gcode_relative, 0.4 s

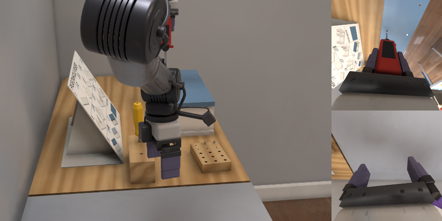R -20 -290 997, 0 0 -100, 72 -69 0, 94. L -430 484 1113, -1 1 -100, 83 56 0, 42. Base. Camera 439 -1121 1477, -45 82 -36, 88 47 -1

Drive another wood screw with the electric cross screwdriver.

T2 G91 G1 X1.0 Y-0.5 Z-6.0 A0.0 B0.0 C0.0 S32.0
